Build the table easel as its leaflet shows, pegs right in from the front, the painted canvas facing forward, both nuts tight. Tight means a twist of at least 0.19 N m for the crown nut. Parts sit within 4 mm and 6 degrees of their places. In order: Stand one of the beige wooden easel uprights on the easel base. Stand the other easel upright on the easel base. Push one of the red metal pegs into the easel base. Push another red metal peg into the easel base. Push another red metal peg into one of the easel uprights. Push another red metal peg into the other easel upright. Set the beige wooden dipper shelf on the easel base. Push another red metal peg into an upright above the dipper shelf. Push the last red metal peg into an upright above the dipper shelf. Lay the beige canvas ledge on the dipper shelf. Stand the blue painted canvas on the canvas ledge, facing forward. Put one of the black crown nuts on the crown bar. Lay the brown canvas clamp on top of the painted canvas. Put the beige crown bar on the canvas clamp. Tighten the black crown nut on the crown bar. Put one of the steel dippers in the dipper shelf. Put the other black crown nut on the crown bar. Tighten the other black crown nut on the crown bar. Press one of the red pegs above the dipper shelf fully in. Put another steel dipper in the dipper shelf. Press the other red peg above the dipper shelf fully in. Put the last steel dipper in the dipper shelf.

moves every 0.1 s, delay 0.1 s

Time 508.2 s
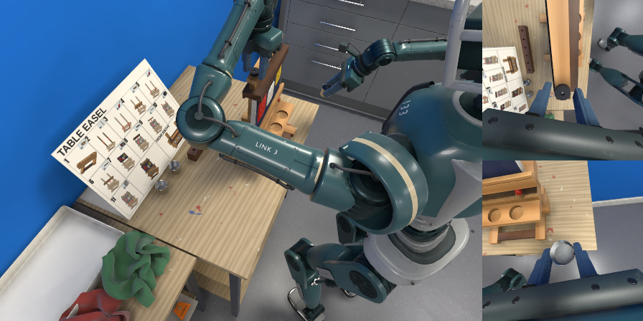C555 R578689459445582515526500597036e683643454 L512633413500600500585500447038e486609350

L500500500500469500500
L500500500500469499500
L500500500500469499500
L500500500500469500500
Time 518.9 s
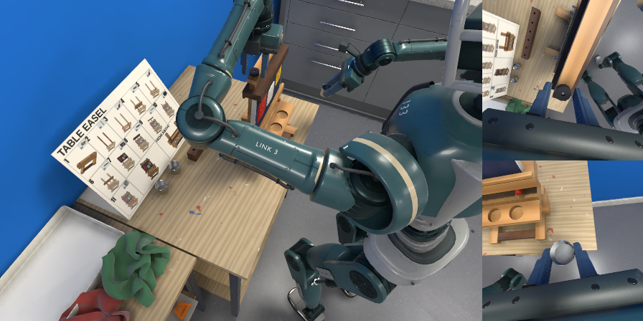C555 R578689459445582515526500597036e683643454 L512633413500600500599500486037e486609350

L500500500500476499500
L500500500500489500500
hold
hold
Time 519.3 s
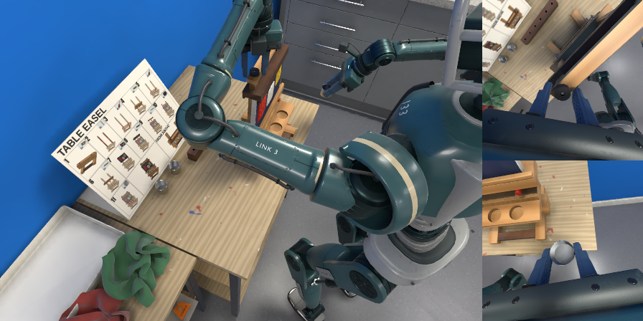C555 R578689459445582515526500597036e683643454 L512633413501600500599499513037e486609350

hold
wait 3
L500500500500500500494
hold
hold
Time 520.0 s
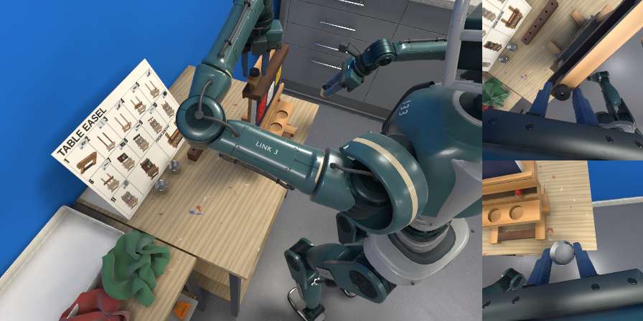C555 R578689459445582515526500597036e683643454 L512633413501600500599499513035e486609350

L500500500500500500494
hold
L500500500500500500494
hold
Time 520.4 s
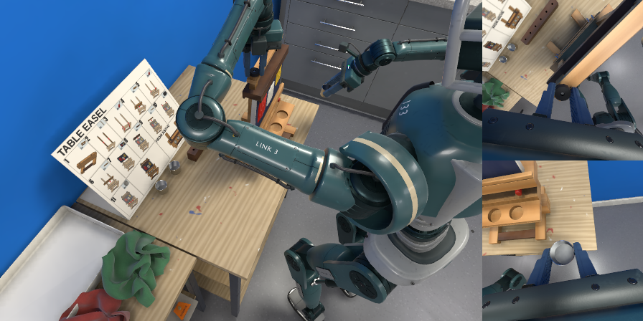C555 R578689459445582515526500597036e683643454 L512633413501600500599499513025e486609350

hold
hold
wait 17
L501500500500509500500
L501500500500525500500
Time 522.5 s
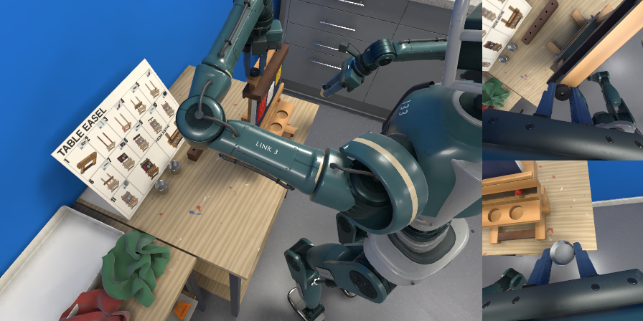C555 R578689459445582515526500597036e683643454 L512633413501600500599499512025e486609350

L500500500500536500500
L500500500500534500500
L500500500500524500500
L500500500500516499500
